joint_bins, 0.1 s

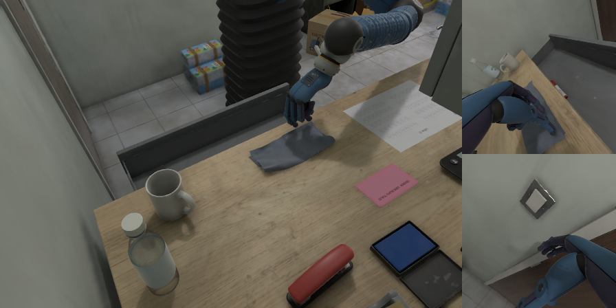R joints 101 16 -87 80 -115 82 -114, 843 87 516, 0 0 -100, 100 0 0, 116, tips 15 -27 139, 23 111 142, 6 111 142, -11 112 137. L joints -33 49 51 107 69 -74 -17, 381 812 192, -4 0 -100, -100 0 4, 15, tips 16 -19 145, 15 -64 142, 6 -33 80, -9 -32 71. Torso joints 456. Camera 849 1355 777, -29 -65 -71, -87 48 -9

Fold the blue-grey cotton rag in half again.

128 128 128 128 128 128 128 255 128 128 128 128 128 128 128 128 128 128 128 128 131 135 122 123 129 131 130 35 129 127 128 128 128 128 128 128 128 128 128 128 128
